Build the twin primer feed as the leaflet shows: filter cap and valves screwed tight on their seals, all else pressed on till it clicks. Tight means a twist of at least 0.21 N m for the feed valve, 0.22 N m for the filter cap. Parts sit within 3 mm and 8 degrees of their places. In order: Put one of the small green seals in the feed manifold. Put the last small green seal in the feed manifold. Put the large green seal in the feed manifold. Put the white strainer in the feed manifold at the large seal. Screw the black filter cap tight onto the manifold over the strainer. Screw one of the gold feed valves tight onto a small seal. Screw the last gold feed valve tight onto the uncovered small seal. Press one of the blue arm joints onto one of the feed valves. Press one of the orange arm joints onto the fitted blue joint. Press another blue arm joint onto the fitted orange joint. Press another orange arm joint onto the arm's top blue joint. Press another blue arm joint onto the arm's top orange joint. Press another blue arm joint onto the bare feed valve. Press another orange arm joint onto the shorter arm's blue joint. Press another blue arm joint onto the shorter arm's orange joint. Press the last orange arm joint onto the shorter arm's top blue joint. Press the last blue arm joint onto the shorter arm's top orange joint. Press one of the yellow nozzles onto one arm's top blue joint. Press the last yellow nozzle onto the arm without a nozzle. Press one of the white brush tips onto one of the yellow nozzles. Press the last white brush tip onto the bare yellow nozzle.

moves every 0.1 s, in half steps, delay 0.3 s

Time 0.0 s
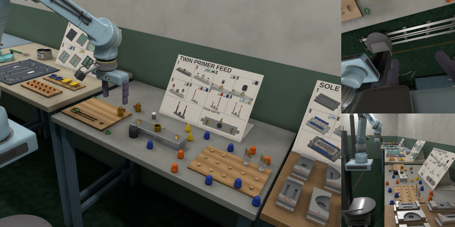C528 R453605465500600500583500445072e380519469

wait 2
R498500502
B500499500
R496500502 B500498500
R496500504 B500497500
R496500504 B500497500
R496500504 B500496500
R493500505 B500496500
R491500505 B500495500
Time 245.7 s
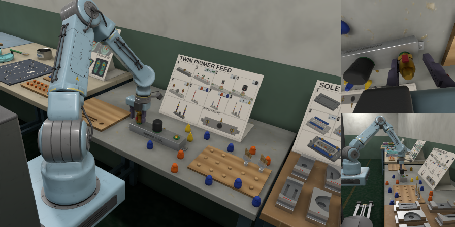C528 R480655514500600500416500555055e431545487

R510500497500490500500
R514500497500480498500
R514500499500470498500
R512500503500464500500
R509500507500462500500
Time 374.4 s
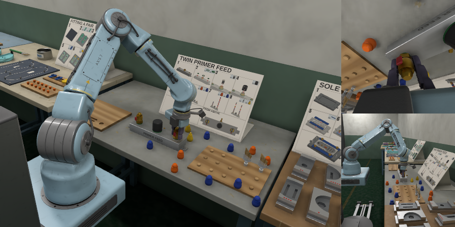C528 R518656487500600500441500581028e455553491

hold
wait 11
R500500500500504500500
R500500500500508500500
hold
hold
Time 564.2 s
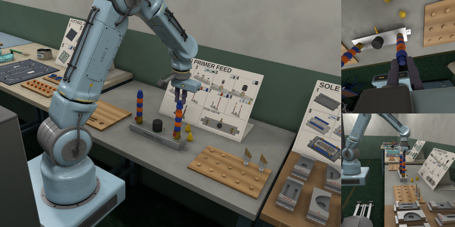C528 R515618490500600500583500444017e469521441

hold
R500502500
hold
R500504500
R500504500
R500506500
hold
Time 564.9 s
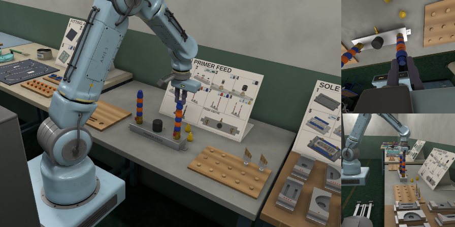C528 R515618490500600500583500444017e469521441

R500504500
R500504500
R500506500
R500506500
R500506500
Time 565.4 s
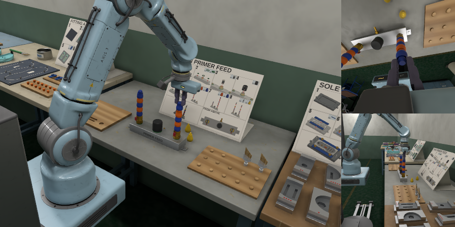C528 R515619490500600501583500444017e470521441

R500500500
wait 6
R500502500
R500504500
R500506500
R500508500
R500510500
hold
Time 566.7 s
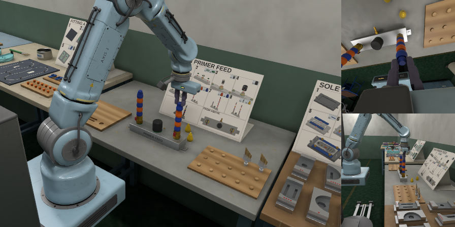C528 R515620490500600501583500444017e470521441

R500510500
R500512500
R500512500
R500514500
hold
R500516500
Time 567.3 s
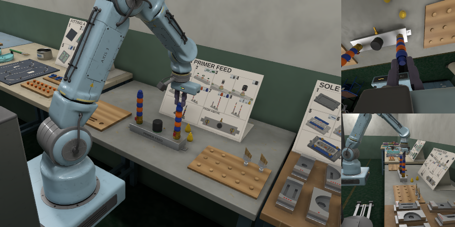C528 R515621490500600501583500444017e470521442

R500518498
R500518498
R500516498
R500516500
hold
R500518498
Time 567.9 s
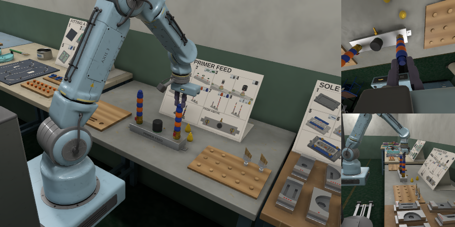C528 R515622490500600501583500444017e470522442

R500520498
R500522498
R500522500
R500524500
R498524500
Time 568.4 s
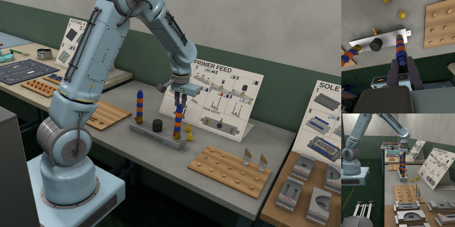C528 R515622490501600501583500444017e470522442

R498524498
R500524498
hold
R502502500500500500500
R500502500
R500502500
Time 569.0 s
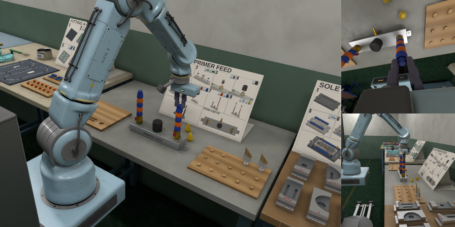C528 R515622490501600501583500444017e471522442

hold
R500502500498500502500
hold
hold
R498500498
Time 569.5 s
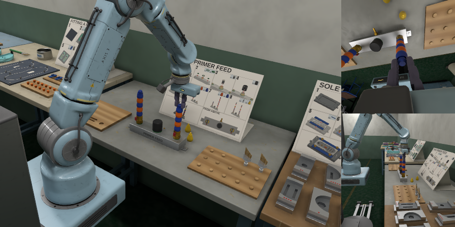C528 R515622490501600501583500444017e470522442

R498498498
hold
R498498500
hold
hold
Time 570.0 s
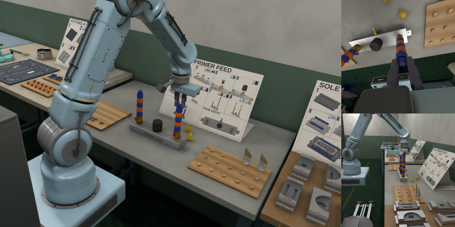C528 R514622490500600500583500444017e470522442

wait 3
R500498500500500500514
R500498500500500500511
hold
hold
R500500500
R498500502
hold
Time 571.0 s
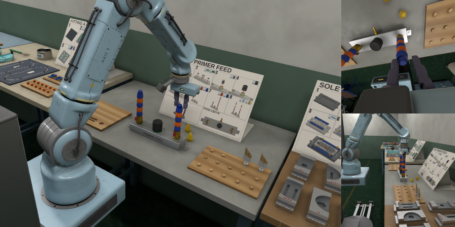C528 R514622490500600500583500444028e470522442

hold
hold
R498492500
R500482502
R506470505500504500500
R515468509500512500503
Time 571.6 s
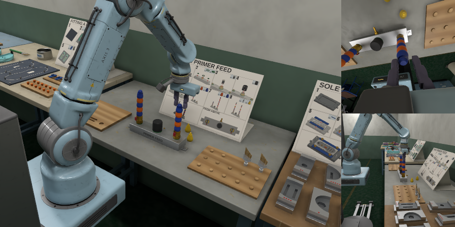C528 R514622490500600500583500444028e470522442

R527476516500522500503
R534490521500532502494
R540498524500538502500
R540502524500538500500
R540504522500538500500
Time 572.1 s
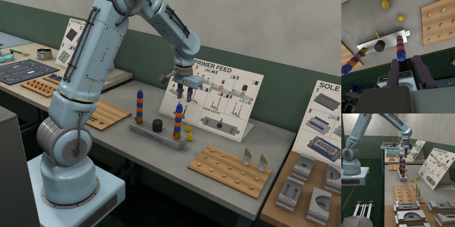C528 R518615493500600500576500435029e469521442

R540506522500538500497
R532518519500538500500
R525530514500538498500
R515540507500538498500
R508542503500538500497
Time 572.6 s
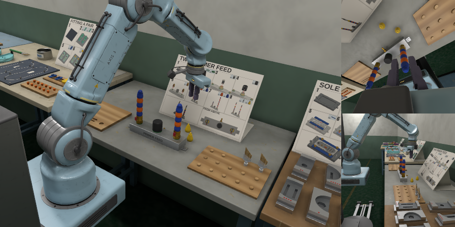C528 R529616499500600500548500412021e475527449

R502544502500534500500
R500544500500526500500
R500546500500516500500
R500544500
R500526500
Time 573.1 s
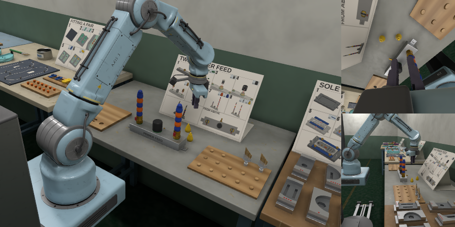C528 R531627501500600500515500401018e479532456

hold
hold
hold
R500502500
R500506500
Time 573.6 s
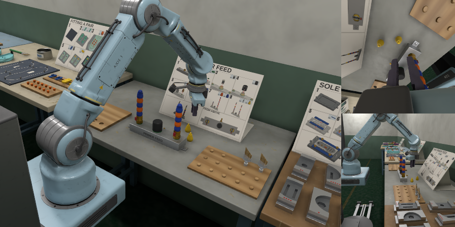C528 R532634501500600500511500401018e481535459

R500510500
R500510500
R500510500
R500512500
R498512500
R498512500
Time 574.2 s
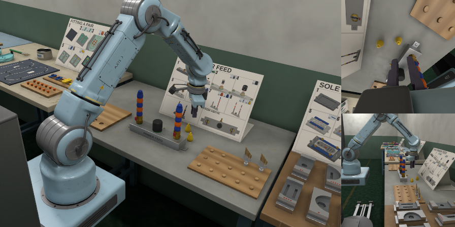C528 R532636501500600500511500401018e482536460

R500512502
R502512500
R500510500
R500510500
R500510500
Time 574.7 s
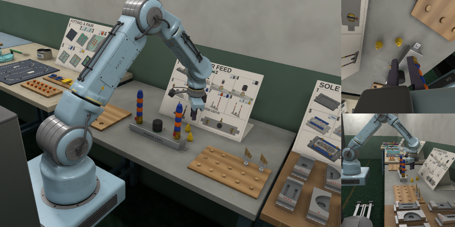C528 R531639501500600500511500401018e482537461

R500512500
R500512500
R500512500
R500510500
R500512500
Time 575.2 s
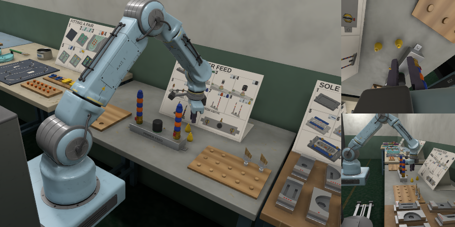C528 R531643501500600500511500401018e484539462

R500512500
R500512500
R500512500
R500512500
R500512500
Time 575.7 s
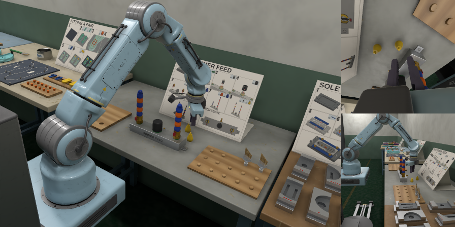C528 R531646501500600500511500401018e485540463

R500512500
R500512500
R500510498
R500510498
R500510500
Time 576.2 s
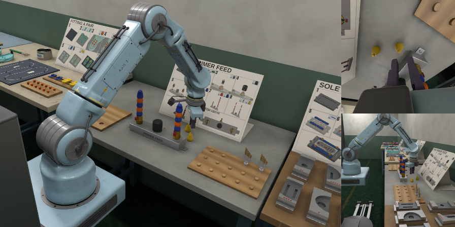C528 R531649501500600500511500401018e486542464

R500508502
hold
R500500500
hold
hold
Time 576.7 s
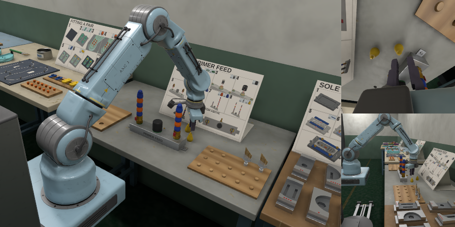C528 R531651501500600500511500401018e487543464

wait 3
R500504500
R500508500
R500510502
R500512502
R500512502
R500510500
R500510500
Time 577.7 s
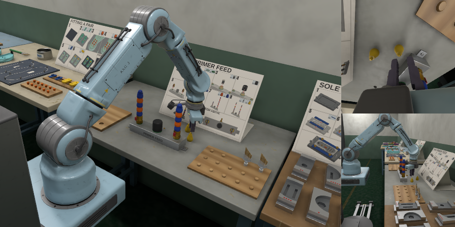C528 R531653501500600500511500401018e487543465

R500510500
R500512502
R500512500
R500510500
R500510500
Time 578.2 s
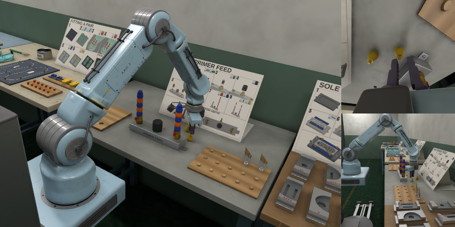C528 R531656501500600500511500401018e488545466

R500510500
R500508500
hold
hold
R500500500500500500492
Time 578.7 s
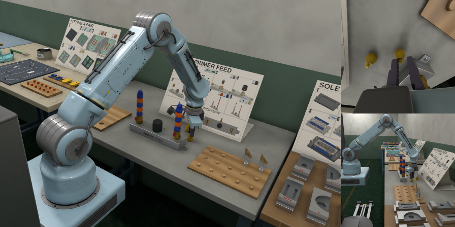C528 R531659501500600500511500401018e489547467

hold
hold
hold
R500500500500500500490
hold
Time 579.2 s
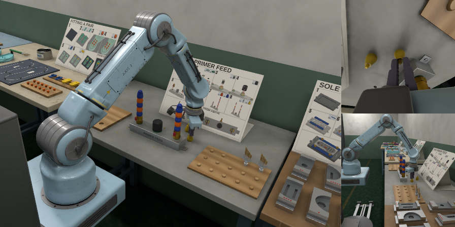C528 R531659501500600500511500401010e489547467

hold
hold
hold
hold
hold
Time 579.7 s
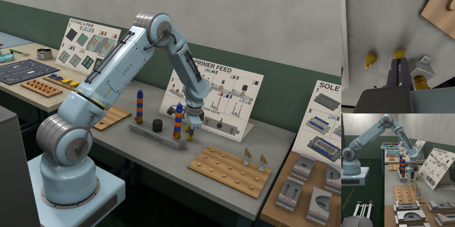C528 R531659501500600500511500401005e489547467

hold
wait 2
R500488500
R500476500
R500460500
R500450500
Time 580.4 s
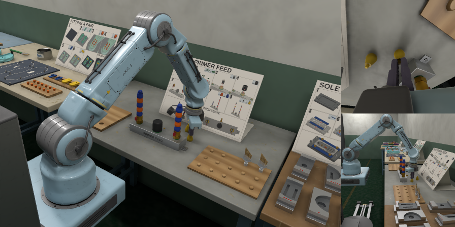C528 R531659501500600500511500401006e489547467

R500436500
R502426498
R502416498
R502410500
R502410502
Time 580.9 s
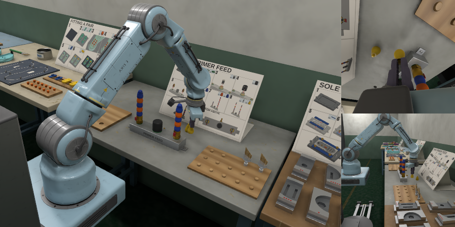C528 R531645501500600500511500401006e484539462

R502410500
R502410498
R498410496
R489416491
R479424486
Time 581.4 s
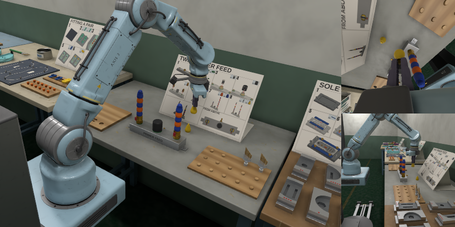C528 R532623501500600500511500401006e477531456

R460450472
R445478461
R443496461
R455502468500500500500
R470510479
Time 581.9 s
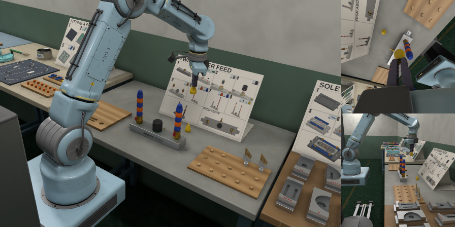C528 R527603497500600500511500401006e469523448

R483514488
R494512497
hold
hold
R500500500
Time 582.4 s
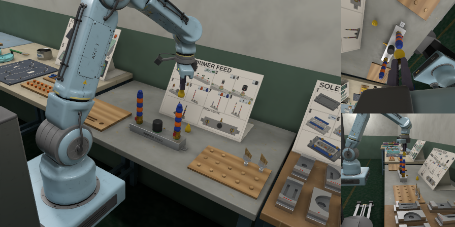C528 R517604490500600500511500401006e461518441

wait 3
R500504500
R500508500
R500512500
R500516500
R500518500
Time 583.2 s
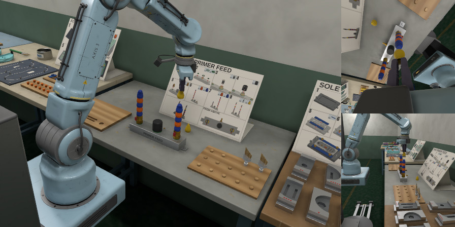C528 R516605490500600500511500401006e461518441

R500518500
R500516500
R500514500
R500510500
hold
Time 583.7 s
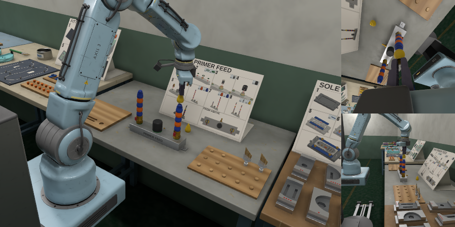C528 R516609490500600500511500401006e463519442

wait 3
R500502500
R500504500
R500506502
R500504500
R500504500
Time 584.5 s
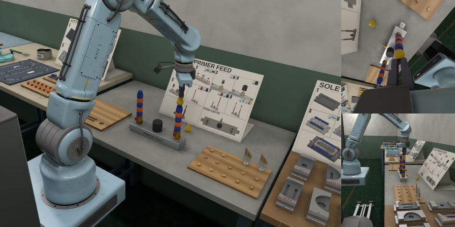C528 R516611490500600500511500401006e463520443

R500504500
R500506500
R500506500
R500506500
R500506500
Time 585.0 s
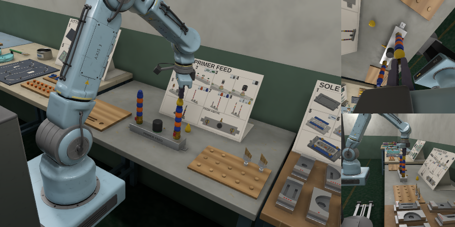C528 R516612490500600500511500401006e464520443

R500500500
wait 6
R500502500
R500504500
R500506500
R500508500
hold
R500508500
R500510500
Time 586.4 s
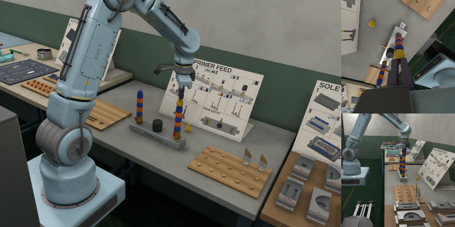C528 R516613490500600500511500401006e464520444

R500512500
R500512500
R500514498
hold
R498516500
R498518500
hold
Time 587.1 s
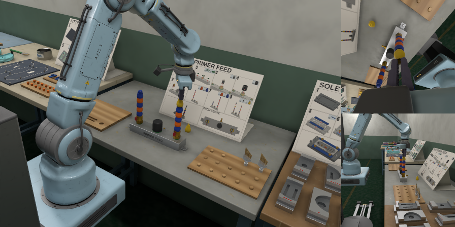C528 R517614490501600500511500401006e464520444

R500516500
R500516500
R500516500
R500516500
R498518500
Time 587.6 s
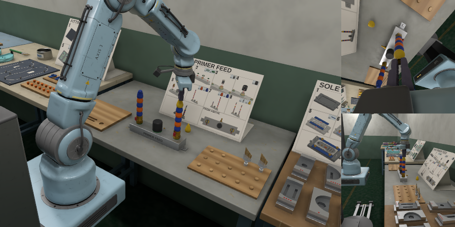C528 R516615490501600500511500401006e464520444

R498520500
R500522500
R500524500
R500526498
hold
R500500500
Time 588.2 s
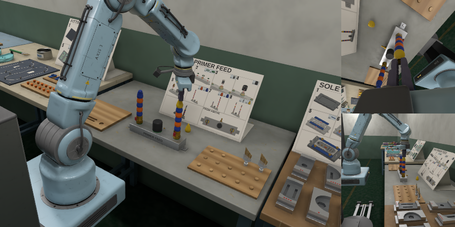C528 R516615490501600501511500401006e464520444

hold
hold
hold
hold
hold
R498500500
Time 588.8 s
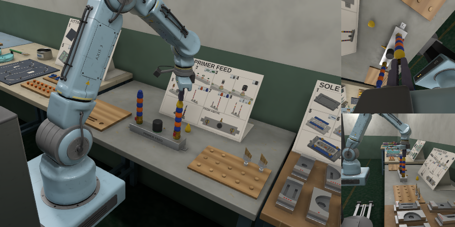C528 R516615490500600500511500401006e464521444

R498496500
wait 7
R500500500
hold
hold
hold
R500500500500500500514
R500500500500500500512
hold
hold
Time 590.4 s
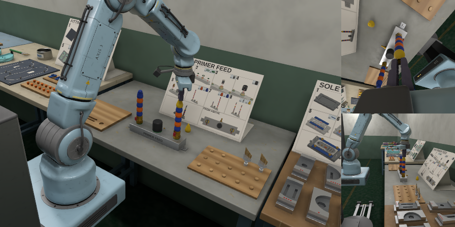C528 R516615490500600500511500401006e464520444

hold
R500498500
R500496502
hold
hold
hold
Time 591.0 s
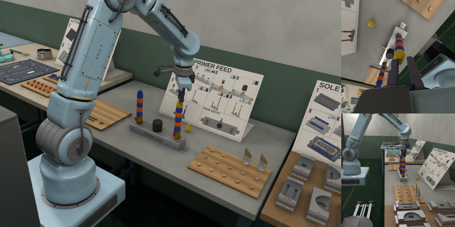C528 R516615490500600500511500401018e464520444

R500490500
R500478502
R505470510
R512470525
R522482544
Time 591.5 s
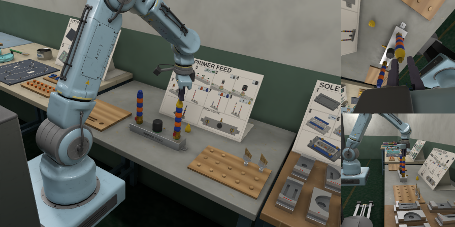C528 R516613490500600500511500401018e464520444

R531494559
R536502567
R538502572
R538504574
R538510572
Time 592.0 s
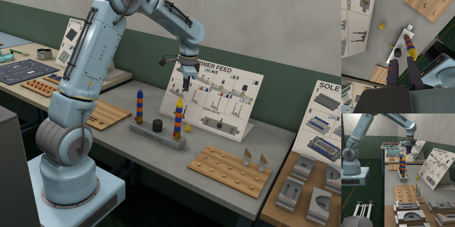C528 R522608501500600500511500401018e466523449

R526534550
R515560529
R507576513
R502582504
R500584500
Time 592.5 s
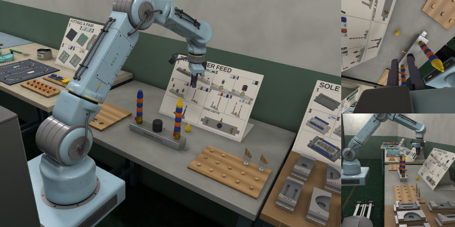C528 R530613518500600500511500401018e476534462

R500582500
R500580500
R498576498
R500564500
R500552500
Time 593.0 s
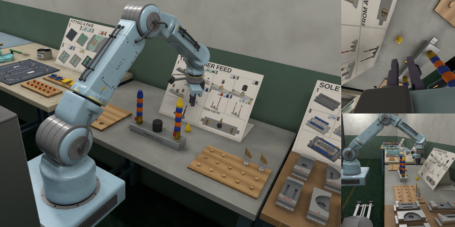C528 R531635519500600500511500401018e481542469

R500540500
R500526500
R500514500
hold
hold
